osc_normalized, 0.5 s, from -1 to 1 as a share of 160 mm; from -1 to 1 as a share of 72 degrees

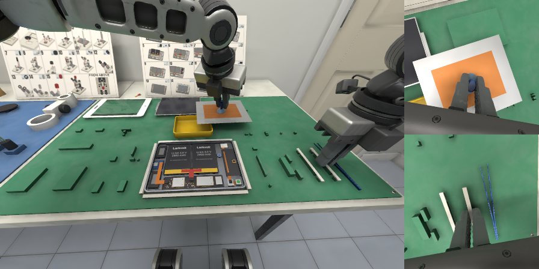R 312 -276 20, 0 1 -100, 4 -100 -1, 6. L 491 -61 62, 38 -19 -90, -46 -89 0, 11. Base. Head 0 41. Camera 124 0 259, 75 0 -66, 0 -100 0

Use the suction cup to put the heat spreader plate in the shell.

[0.000, 0.000, 0.000, 0.000, 0.000, 0.000, 0.88, -0.661, 0.278, -0.003, 0.001, 0.002, -0.006, 1.00, 0.000, 0.000, 0.000, 0.000, 0.000]
